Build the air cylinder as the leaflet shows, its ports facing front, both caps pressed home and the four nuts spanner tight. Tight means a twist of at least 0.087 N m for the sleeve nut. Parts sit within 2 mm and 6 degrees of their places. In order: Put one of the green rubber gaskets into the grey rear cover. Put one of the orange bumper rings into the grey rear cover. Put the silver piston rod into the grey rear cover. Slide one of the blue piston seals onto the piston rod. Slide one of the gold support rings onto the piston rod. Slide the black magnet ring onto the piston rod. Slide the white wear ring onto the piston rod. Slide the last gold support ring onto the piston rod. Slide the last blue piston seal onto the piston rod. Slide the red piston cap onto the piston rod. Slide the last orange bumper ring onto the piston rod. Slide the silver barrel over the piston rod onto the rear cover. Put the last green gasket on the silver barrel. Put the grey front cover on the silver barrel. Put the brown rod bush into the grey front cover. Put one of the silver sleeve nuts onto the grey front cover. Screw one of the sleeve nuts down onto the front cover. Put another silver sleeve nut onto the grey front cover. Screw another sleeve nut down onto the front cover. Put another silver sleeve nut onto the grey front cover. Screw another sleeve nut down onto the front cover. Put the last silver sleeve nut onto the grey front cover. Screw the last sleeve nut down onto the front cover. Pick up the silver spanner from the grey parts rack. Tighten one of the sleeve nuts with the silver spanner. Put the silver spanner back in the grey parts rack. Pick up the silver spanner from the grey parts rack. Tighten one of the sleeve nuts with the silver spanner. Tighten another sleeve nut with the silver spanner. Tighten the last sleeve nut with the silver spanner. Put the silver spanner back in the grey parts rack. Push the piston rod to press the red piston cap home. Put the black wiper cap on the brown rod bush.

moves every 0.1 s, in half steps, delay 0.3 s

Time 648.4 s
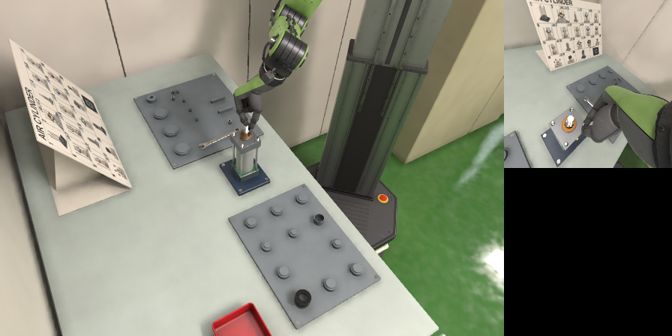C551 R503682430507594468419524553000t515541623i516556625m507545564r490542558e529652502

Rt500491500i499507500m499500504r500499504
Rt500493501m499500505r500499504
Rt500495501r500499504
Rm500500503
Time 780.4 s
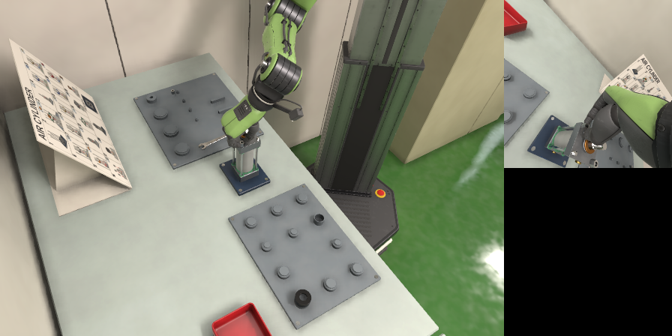C551 R498682414508596528407517467000t515537623i516558624m507544563r490542556e524638483

R499500501499534499500
R499500501500534500500
R499500501501534499500
R500500500501534499500
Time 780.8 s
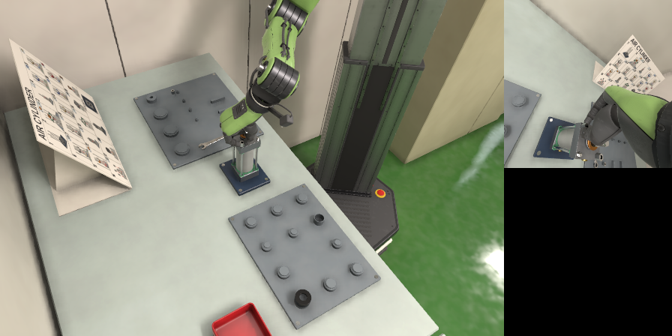C551 R498682414515596523402518490000t516537623i516558624m507545563r490543556e524637479

R500500500501530501500
R500500500501524501500
R501500501501514501500t500501499i500498499
Rt500499500i500501500m500500501
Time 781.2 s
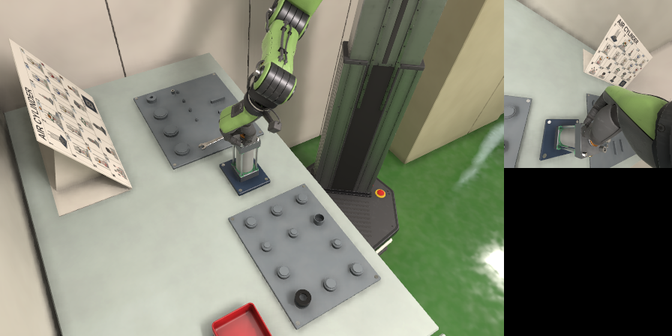C551 R498682414521596520403518515000t516540622i517555623m507545563r490543556e525637474

R500500500t500496500i500503500r500500501
R500500500500500500500t500496501m500500502r500499502
Ri499502501m500499502r500499502
Rt500496501i499503501m500499505r500499505
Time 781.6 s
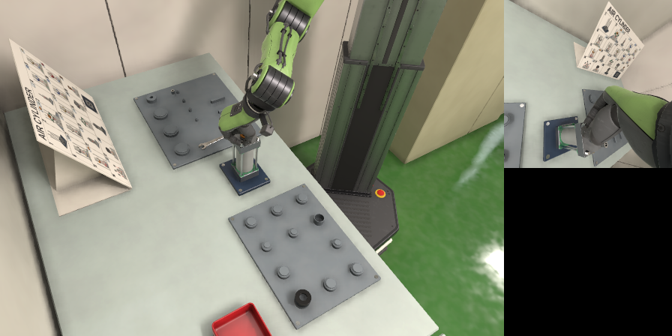C551 R498682414522596518404518523000t515538622i516556623m507545563r490543556e525637473

Rt500496501i499504501m500499507r500499505
Rt500496501r500499506
Ri500503501m499500504r500499504
Rm499500503r500499503
